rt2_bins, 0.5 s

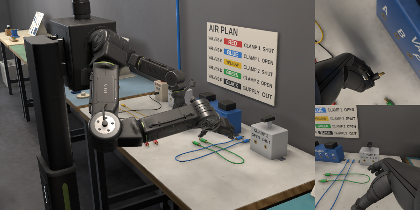R 360 -381 153, 11 64 -76, 99 -17 0, 81, tips 13 -10 103, 18 89 104, 3 90 105, -11 90 102, -24 88 86. L 485 -14 53, 11 -78 -62, 11 -60 79, 7, tips 12 -30 104, 20 -50 106, 6 -49 105, -8 -35 47, -18 -35 43. Base. Camera -376 -1428 688, 42 85 -32, 89 -46 -5

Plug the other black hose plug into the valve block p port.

0 128 128 128 128 128 128 0 128 128 128 128 128 128 128 128 128 128 128 128 128 128 128 133 128 126 124 129 129 255 128 128 128 128 128 128 128 128 128 128 128 128 128 128 128 128 128 128
